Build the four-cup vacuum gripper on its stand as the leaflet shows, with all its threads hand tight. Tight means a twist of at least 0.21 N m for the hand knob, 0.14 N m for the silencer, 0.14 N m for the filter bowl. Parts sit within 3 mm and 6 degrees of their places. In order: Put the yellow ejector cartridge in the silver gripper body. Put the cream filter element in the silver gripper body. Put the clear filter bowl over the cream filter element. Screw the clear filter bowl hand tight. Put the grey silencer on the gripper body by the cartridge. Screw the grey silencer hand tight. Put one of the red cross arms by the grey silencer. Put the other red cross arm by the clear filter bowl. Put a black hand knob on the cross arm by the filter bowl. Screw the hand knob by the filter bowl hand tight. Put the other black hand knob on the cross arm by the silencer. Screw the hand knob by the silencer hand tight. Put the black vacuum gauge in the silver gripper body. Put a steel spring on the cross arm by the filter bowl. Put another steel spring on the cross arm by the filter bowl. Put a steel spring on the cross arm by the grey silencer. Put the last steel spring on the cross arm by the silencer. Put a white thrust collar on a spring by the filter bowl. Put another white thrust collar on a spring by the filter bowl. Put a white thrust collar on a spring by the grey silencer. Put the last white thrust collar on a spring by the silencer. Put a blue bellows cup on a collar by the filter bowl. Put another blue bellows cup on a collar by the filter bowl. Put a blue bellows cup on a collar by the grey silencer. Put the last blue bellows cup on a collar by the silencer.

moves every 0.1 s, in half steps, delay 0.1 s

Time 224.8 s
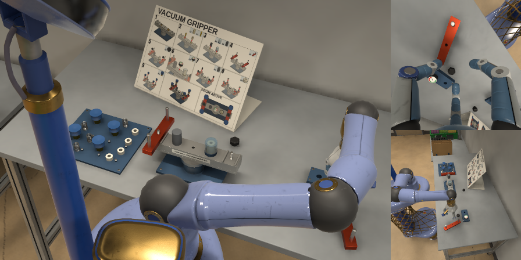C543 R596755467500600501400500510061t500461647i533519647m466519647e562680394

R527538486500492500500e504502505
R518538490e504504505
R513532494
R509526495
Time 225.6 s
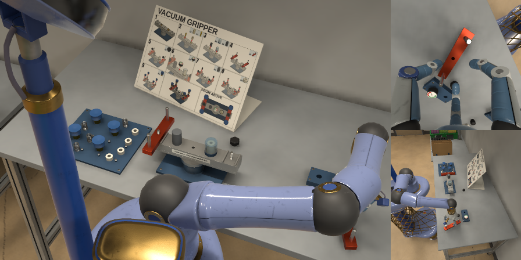C543 R603767464500600501400500502061t500461647i533519647m466519647e564683395

R500500500
hold
hold
R500502500
R501506502m501500500
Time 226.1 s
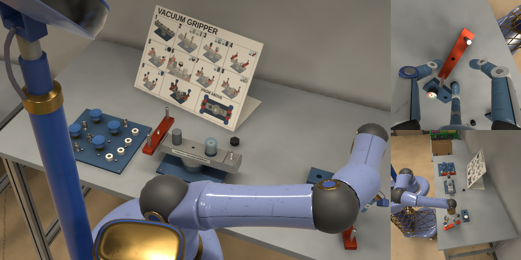C543 R603767464500600501400500502061t500461647i533519647m466519647e563682395

R499514502
R499522502t500501500
R500532500e504502507
R500538500i498499499m501499499e504496513
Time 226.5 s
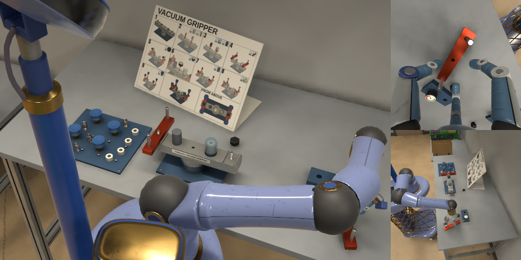C543 R603771464500600501400500502060t500462647i533519647m467519647e564684396

R502540499t500501500i499499500m501499500e504504513
R502540499
R502534501
R500526500
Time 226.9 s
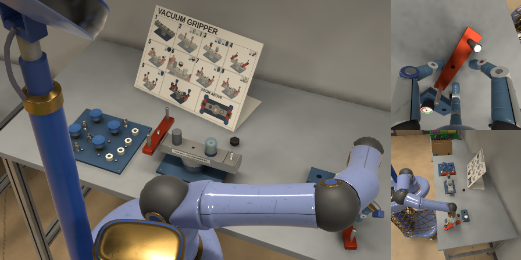C543 R603780464500600501400500502058t500463647i532518647m468519647e565685398

R500518500
R500510500
hold
hold
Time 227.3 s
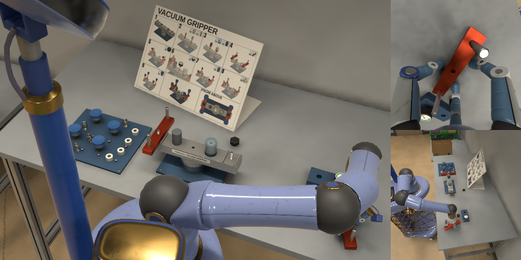C543 R604783464500600501400500502058t500463647i532518647m468519647e566688399

R500500500
hold
Rt500503500i497498500m503498500
Rt500506500i495497500m505497500
Ri495497500
Rt500506500i495497500m505497500
Rt500506500i495497500m505497500
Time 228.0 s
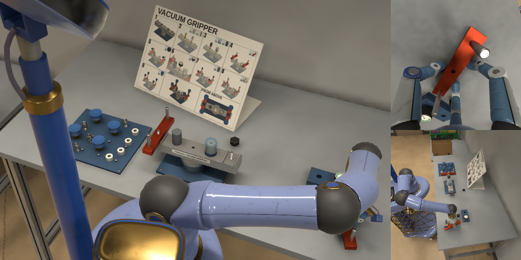C543 R604783464500600501400500502047t500468647i528516647m472516647e566688399

Rt500506500i495497500m505497500
Rt500501500i499500500m505497500
Ri500500499m505497499
Rm505496499
Rm505496499
Rt500503499i499499500m501498499
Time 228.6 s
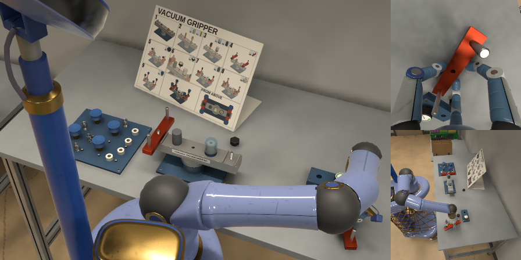C543 R604783464500600501400500502040t500470647i525515647m478514647e566688399

Rt500511496i489493496m510493495
Rt500519492i479487490m519487489
Rt500524489i475484485m525483484
Rt500524489i482486489m519484487
Rt500526488i492486494m510484492
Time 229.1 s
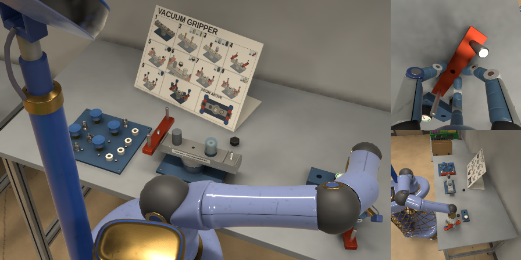C543 R604783464500600501400500502024t500472647i512512642m490512642e566688399

Rt500524490i498486497m504483495
Ri490487492m511485491
hold
hold
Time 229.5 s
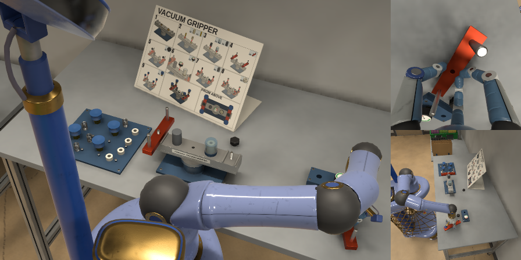C543 R604783464500600501400500502021t500472647i508512641m494512642e566688399

hold
hold
R500498500
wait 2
R498494501
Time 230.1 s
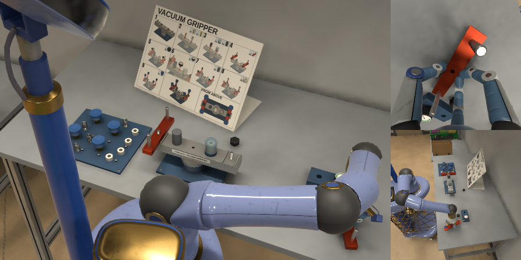C543 R604783464500600501400500502021t500472647i508512641m494512641e566688399

R498490501
R500486500
R500484500
R500480500
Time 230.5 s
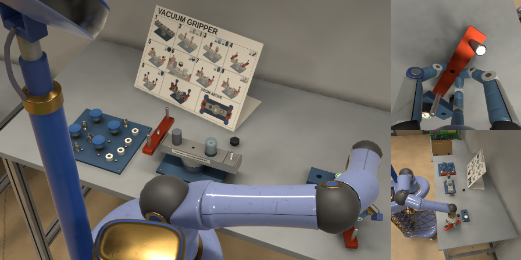C543 R604781464500600501400500502021t500472647i508512641m494512641e566687399

R500476500
R500474500
R501476502i491487493m509485491
R501484502
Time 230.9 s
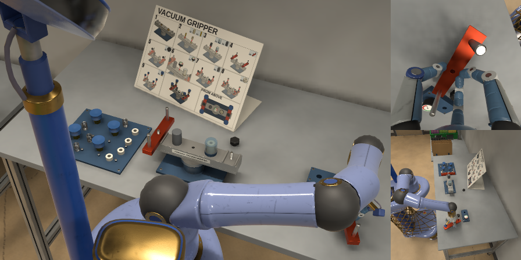C543 R604777464501600501400501502021t500472647i508512641m494512641e565685398

hold
hold
hold
R500494500
R499490498
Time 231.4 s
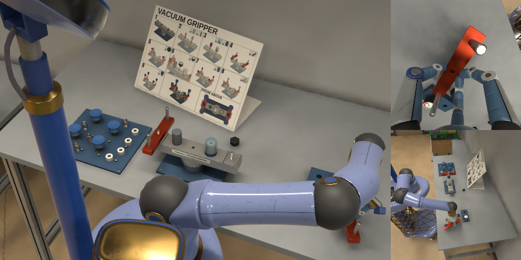C543 R604776464500600501400500502020t500472647i508512641m494512641e565684398

R498486499
R498480501
R499472502
R496466501
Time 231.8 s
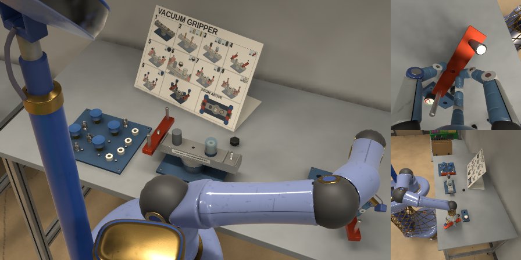C543 R604772464501600501400501502020t500472647i508512641m494512641e564682398

R489462503
R480462510t500524489i492486492m509484491
R469466516500504500500
R462468520500506500500
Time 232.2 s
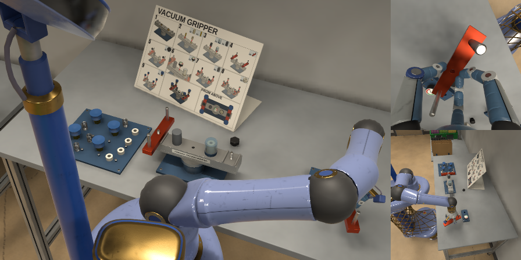C543 R600765466501600501400501503020t500472647i508512641m494512641e562678397

R456472522500506500500
R454476522500506500500
R453478523501506502500
R453478523501506502500
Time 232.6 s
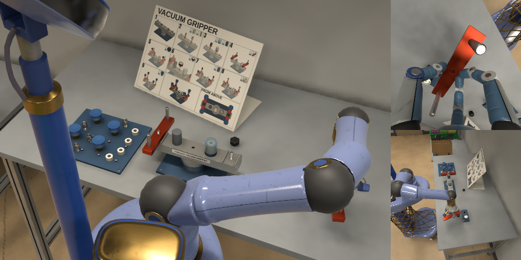C543 R591760470501600501400501507020t500472647i507512641m495512641e560672398

R454480522500506500500
R455480524500506500500
R453482525501506502500
R451482525499506502500
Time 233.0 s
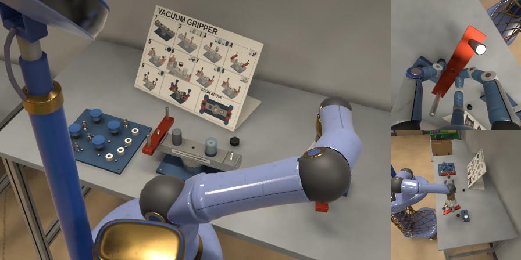C543 R582756475501600501401501512020t500472647i507512641m495512641e557667400

R452480529500506500500
R453480531500506500500m508483491
R454482527500506500500
R454484527500506500500
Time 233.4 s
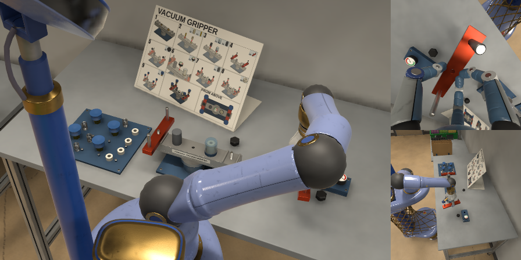C543 R572752481501600501401501516020t500472647i507512641m495512641e556663404

R453484525501506502500
R453484525501506502500
R453486525500506500500
R453488525500506500500
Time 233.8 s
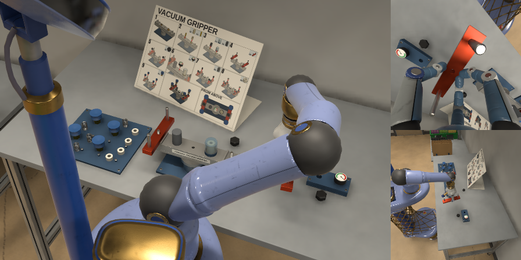C543 R562749487501600501402501521020t500472647i507512641m495512641e553659409

R452490527500506500500t500525489i493485493
R452492527501506502500
R450490528501506502500
R449490526500506500500
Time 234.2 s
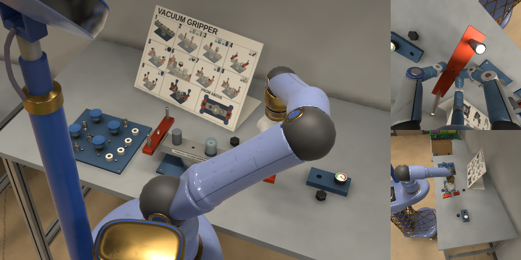C543 R551747492501600501403501525020t500472647i507512641m495512641e551655414

R451492525500506500500
R454494527500508500500
R454496527501506502500
R452496527501506502500m507482491
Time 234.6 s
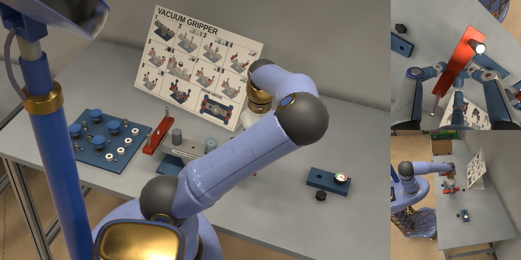C543 R541746498501600500405501530020t500472647i507512641m495512641e549652421

R453500525500506500500
R457504523500506500500
R462508520500504500500
R469508516500504500500
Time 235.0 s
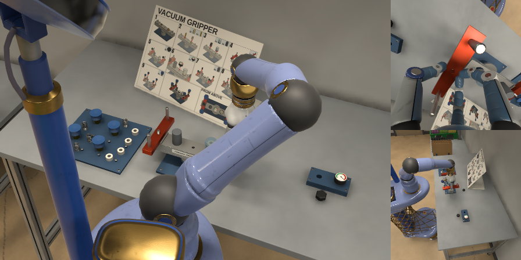C543 R532747503501600500406501534020t500472647i507512641m495512641e547651428

R476510511
R481508508500502500500
R489506503
R492502502
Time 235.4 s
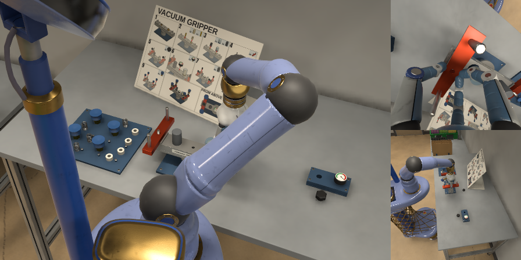C543 R527749505501600500407501536020t500472647i507512641m495512641e546651433

R496500501
hold
hold
R500498500500502500500
R500500500
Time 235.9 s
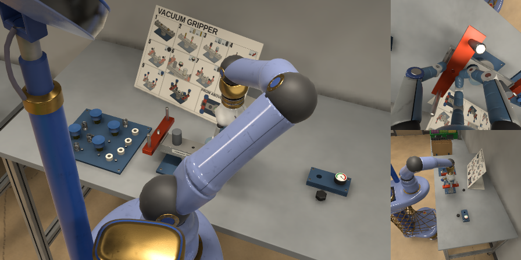C543 R526750506501600500407501536020t500472647i507512641m495512641e546651434

hold
R501502498499500498500i494485493m506482492
R501504498
R500504500497502497500
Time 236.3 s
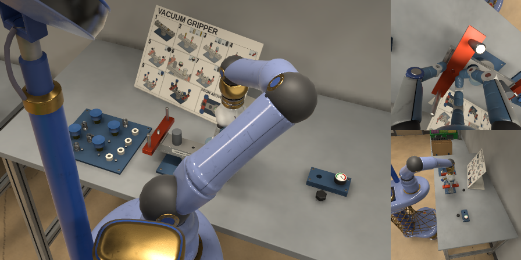C543 R526750506502600500407501537020t500472647i507512641m495512641e546651434

R499504502497502497500
R499506502497502497500
R498506501497500497500
R500504500497500497500
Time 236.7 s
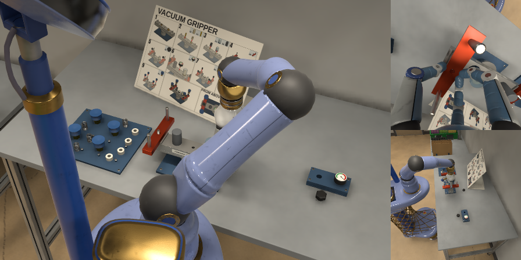C543 R526752506504600498408504538020t500472647i507511641m495512641e546651437

R498502501
R499500498499502498500
R499502498
R499504498
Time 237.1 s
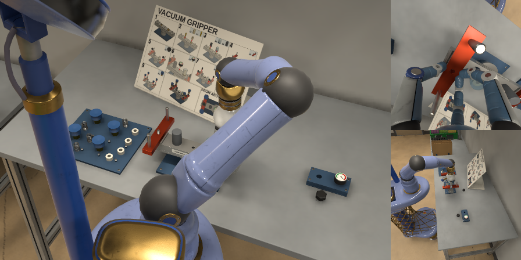C543 R526753506505600497408506538020t500472647i507511641m495512641e545651438

R500506500
R500506500
R501504502
R500504500
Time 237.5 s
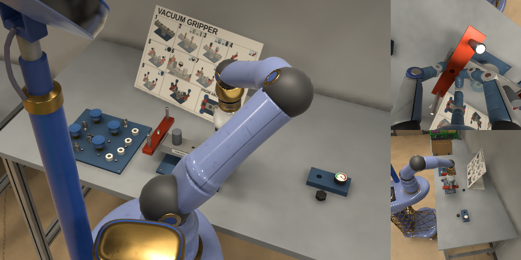C543 R526754506505600497408506539020t500472647i507511641m495512641e545652439

R500504500
R500506500i495485494m505481492
R500506500
R500504500
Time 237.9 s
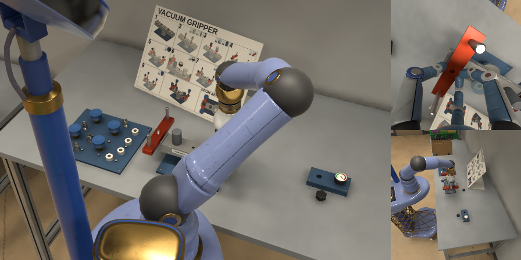C543 R526756506505600497408506539020t500472647i507511641m495511641e546652440

R499504498
R499504498
R500504500
R500506500
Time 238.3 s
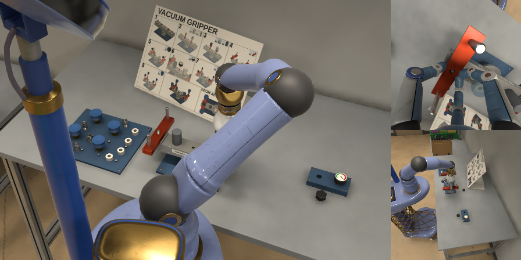C543 R526757506505600497408506538020t500471647i507511641m494511641e546653440

R500506500
R500504500
R500502500
R500502500
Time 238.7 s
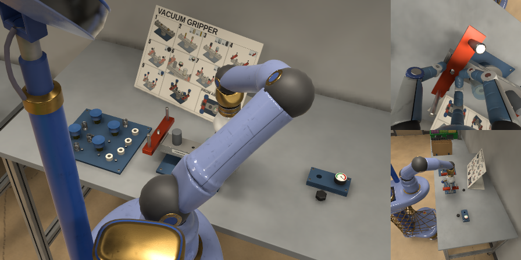C543 R526759506505600497408506539020t500471647i507511641m494511641e547654441

R500502500
R500502500
hold
R502500499
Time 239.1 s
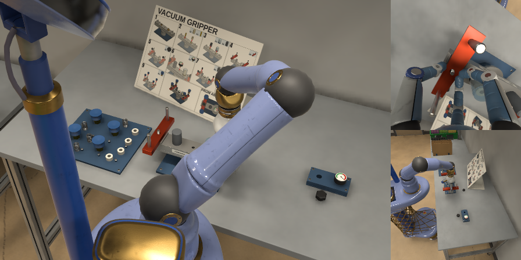C543 R526760506505600497408506539020t500471647i507511641m495511641e547654441

R501502498
hold
R502502499
hold
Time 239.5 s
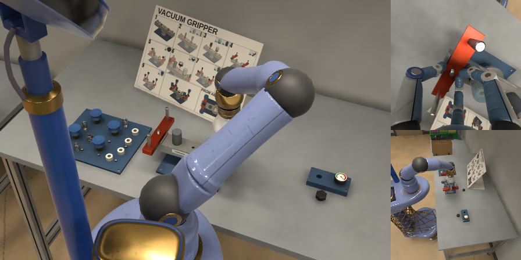C543 R526760506505600497408506538020t500472647i507511641m495511641e547654441

R502502499i496484494m504481493
hold
R500498500
hold
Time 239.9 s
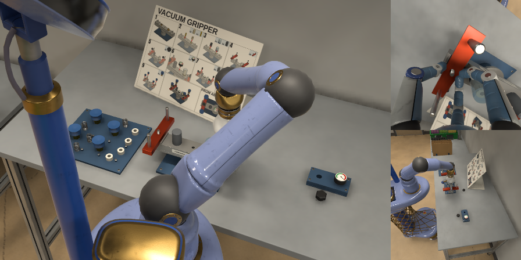C543 R526760506505600497408506538020t500471647i508511641m495511642e547654442

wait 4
R502500499t500522491i496487495m506487494
Rt500510497i498495498m502495498
Rt500499500i501500500m499500500
Ri501500500m499500500
Rt500498500i502500500m498500500
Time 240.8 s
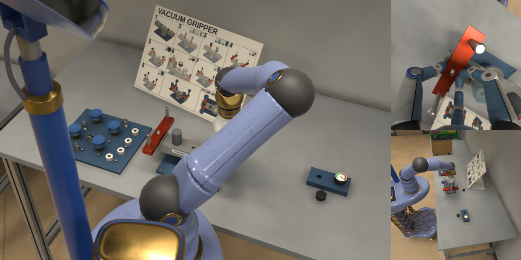C543 R526760506505600497408506539023t500470647i508513642m494513642e547654442

Rt500498500i502500500m498500500
Rt500496500i505502501m494501501
Rt500494499i515505503m482506503
Rt500497499i519506504m478508504
Rt500500499i515502504m478507504
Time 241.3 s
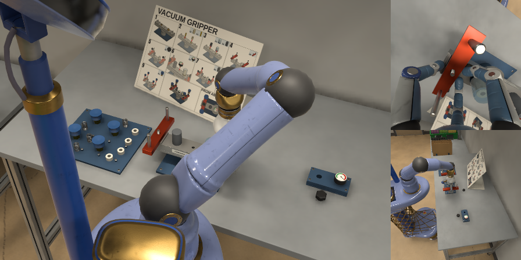C543 R527760506505600497408506539037t500465647i517516643m485515643e547654442

Rt500503500i510501503m481504503
Ri507500502m485501503
Ri508500502m499497500
Ri508500503m506497500
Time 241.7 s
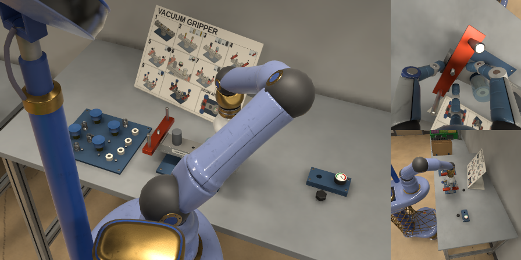C543 R527760506505600497408506539053t500467646i526516645m464519647e547654442

Ri508501503
hold
Ri508502503m502499500
hold
R499502498i509502503
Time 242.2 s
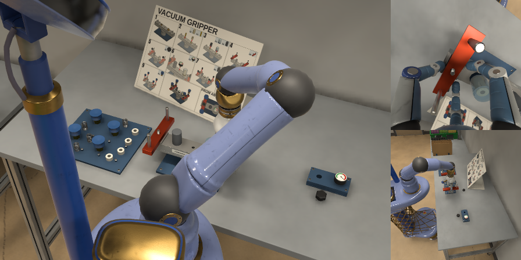C543 R527760506505600496408506539049t500467647i527515646m471517647e547654442

R499498498i509503503
R500488500i501501500
R502478499502498501500i495500498
R504468499503500503500i494499498
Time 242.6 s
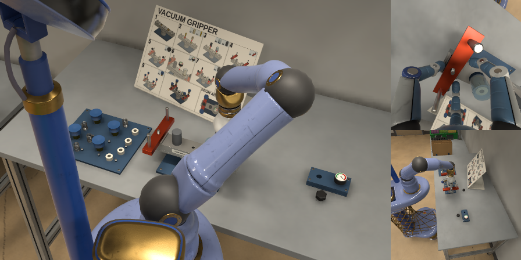C543 R527758506505600497408506538053t500467647i534518648m471517647e547654441

R504460499503500503500
R504456499503500503500
R505456496501500504500
R505462496501500504500
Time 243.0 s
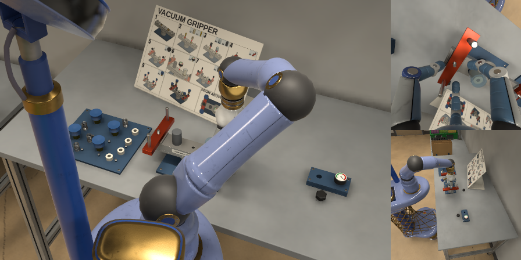C543 R527750505503600499408503538050t500467647i529517647m471517647e546651435

R503470497501500504500
R502480499
R502486499
R502494499500500500500
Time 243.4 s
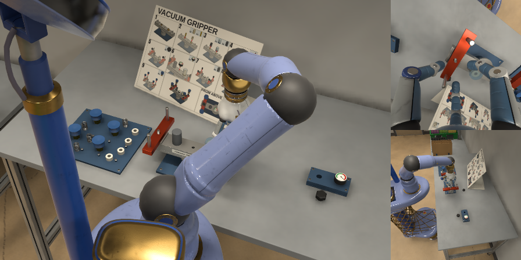C543 R528744505501600500408501538050t500467647i529517647m471517647e545649431

R500498500
hold
hold
R506498498
R513498496500498500500i499499500m501500500
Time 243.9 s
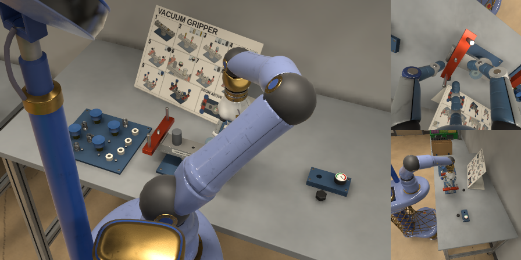C543 R528744505501600500408501538050t500467647i529517647m471517647e545649431

R526496490500496500500
R540496486500496500500i499500500
R557500481500494500500t500504499i495497499m504497499
R570508477500492500500t500502500i498499500m501499500
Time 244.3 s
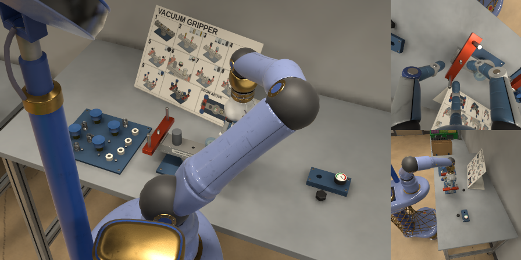C543 R533743503501600500407501536049t500467647i528516647m472517646e546650427

R578518476500490500500t500504500i495497499m504497499
R585526476500488500500t500500501i501500500m500500501
R585532476500488500500i501500500
R583534479501490498500t500501500i500500501m500500501
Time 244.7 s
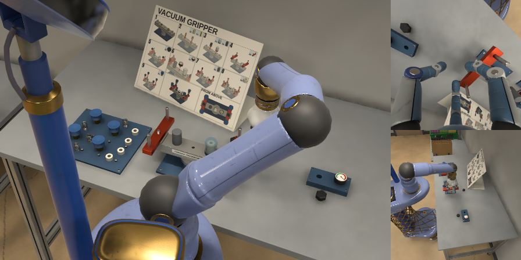C543 R549746498500600500404500529041t500471646i525514646m475514646e552655421

R581534478501490498500t500501500i500500501
R580534476499490498500
R582532479499488498500i499500500
R585532483499488498500t500501499i498499499m502499499
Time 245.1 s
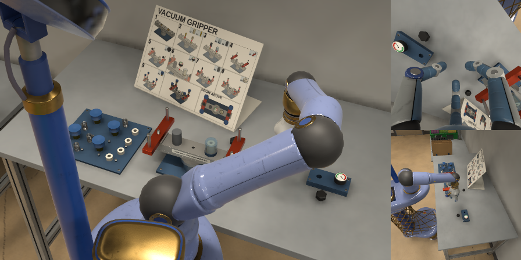C543 R567754493500600501402500522042t500471647i526514647m475515647e557663416

R581538484499490498500t500501500m501499500
R574544482499490498500i499500500
R563550481501490498500
R552554484501490498500
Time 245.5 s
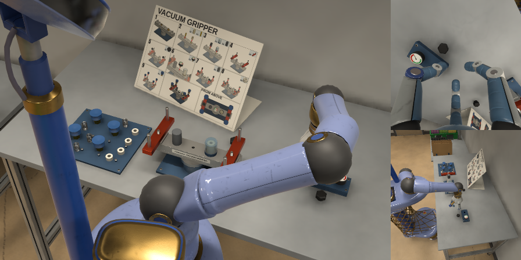C543 R583762489500600500401500514040t500472647i524514646m476514647e563672415

R536552489501492498500
R520546496499494498500
R510532499
R504518501
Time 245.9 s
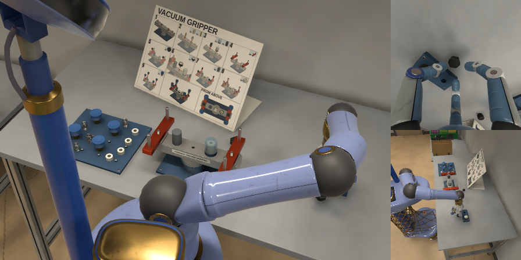C543 R592772487500600501400500508040t500472647i524514647m476514647e566680414

R502508501
R501502502502498499500
hold
R500500500500500500500
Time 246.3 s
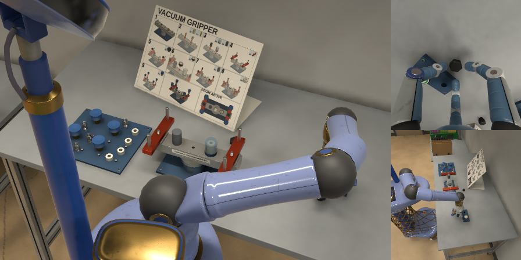C543 R593775487501600501400501507040t500472647i524514647m476514647e567682415

hold
R500502500
R500506500t500501500i499499500m501500500
R500514500
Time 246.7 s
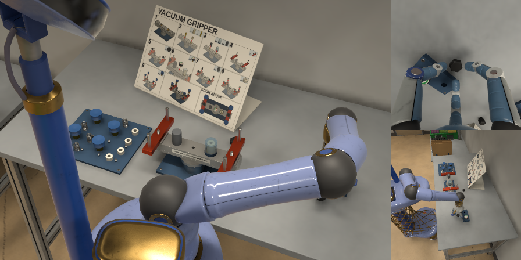C543 R593775487501600501400501507040t500472647i524514647m476514647e567682415

R500520500m502499500
R499520502t500501500m501500500
R499520502
R500516500
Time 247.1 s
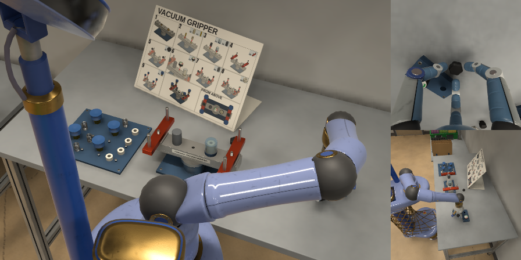C543 R592779487500600501400500507037t500473647i523513647m477513647e567684416

R500510500
hold
hold
hold
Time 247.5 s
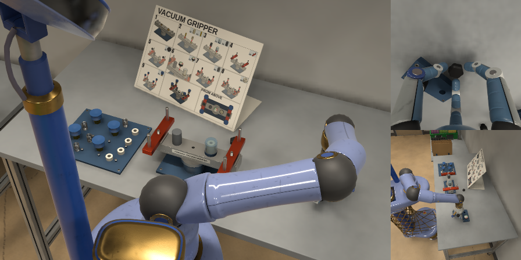C543 R592781487501600501400501507037t500473647i523513647m477513647e568686416

Rt500505500i495497500m505497500
hold
Rt500505500i495497500m505497500
Rt500505500i495497500m505497500
Rt500505500i495497500m505497500
